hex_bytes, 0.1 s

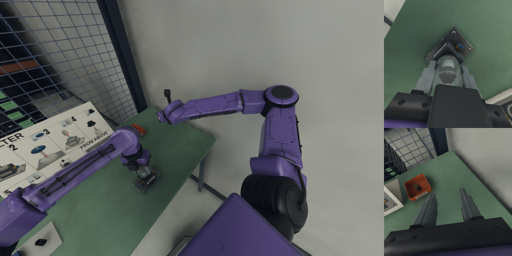R -147 410 523, -45 59 67, 83 0 55, 44. L -214 522 277, 0 100 0, -100 0 3, 48. Base. Camera 612, 0 69 72, 100 0 0

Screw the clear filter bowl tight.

8008008008008008008848008007FA802802A949A7800800800
